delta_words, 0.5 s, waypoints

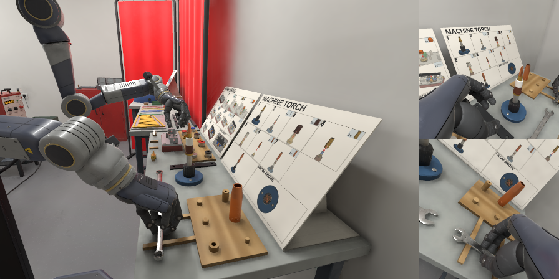R -93 312 340, 5 100 1, 97 -5 24, 8, tips 15 35 124, 23 58 125, 6 57 126, -10 42 57, -22 42 51. L -120 177 707, 3 74 -67, -96 20 18, 25, tips 15 -27 124, 23 -67 126, 6 -67 126, -10 -40 66, -21 -40 59. Base. Camera 328, 1 32 95, 100 -4 0

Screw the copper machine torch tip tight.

R up 4 away 1 close 8t501510498i499496498m500495498r500500500l501499501 L right 0t500501500r500500500l500500500 B500500500
